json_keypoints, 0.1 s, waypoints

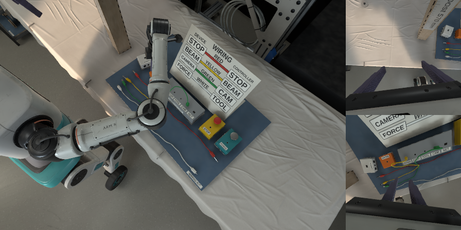R 516 -254 218, -13 11 -99, -67 -74 0, 38. L 408 336 365, 29 0 -96, 0 -100 0, 128. Base. Camera 153 -604 976, 30 20 -93, 56 -83 0
{"right": {"points": [530.9, -267.4, 336.2, 535.1, -232.6, 217.9, 496.6, -275.5, 217.9]}, "left": {"points": [372.6, 336.0, 479.4, 407.8, 262.1, 364.6, 407.7, 410.1, 364.7]}, "base": [0.0, 0.0, 0.000]}

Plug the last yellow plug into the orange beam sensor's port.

{"right": {"points": [524.9, -254.5, 336.8, 530.1, -221.5, 218.0, 495.0, -267.4, 217.8]}, "left": {"points": [374.2, 336.9, 479.0, 407.9, 262.3, 364.2, 408.1, 410.3, 363.5]}, "base": [-0.5, 0.0, 0.000]}
